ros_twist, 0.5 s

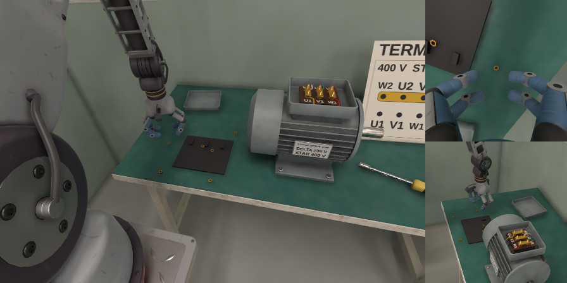R 750 126 39, 0 0 -100, -43 90 0, 49, tips 18 -37 139, 18 27 131, -18 28 131, -18 -28 131. Base. Camera 225 -214 535, 70 23 -68, 25 -96 -7

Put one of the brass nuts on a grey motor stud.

twist: {linear: {x: 0.000, y: 0.000, z: 0.000}, angular: {x: 0.00, y: 0.00, z: 0.00}}
gripper: {position: 0.026}
thumb: {thumb_x: 0.000, thumb_y: 0.024, thumb_z: -0.005}
index: {index_x: 0.000, index_y: -0.009, index_z: 0.001}
middle: {middle_x: 0.000, middle_y: -0.009, middle_z: 0.001}
ring: {ring_x: 0.000, ring_y: 0.012, ring_z: 0.001}
cmd_vel: {linear: {x: 0.000, y: 0.000}, angular: {z: 0.000}}
